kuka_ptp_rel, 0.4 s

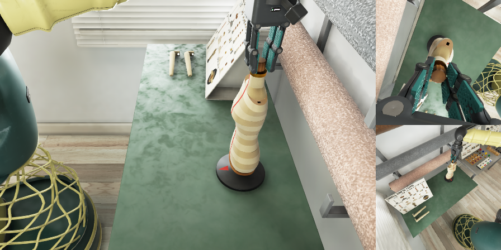R joints 155 43 29 85 132 89 119, 731 -438 366, 0 0 -100, -98 20 0, 25. Torso joints 405. Base. Camera 374 -929 698, 28 70 -66, 93 -36 1

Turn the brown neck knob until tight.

PTP_REL {A1 2.58, A2 -4.31, A3 -7.10, A4 0.06, A5 5.14, A6 -3.60, A7 31.39}
GRIP(0.0)
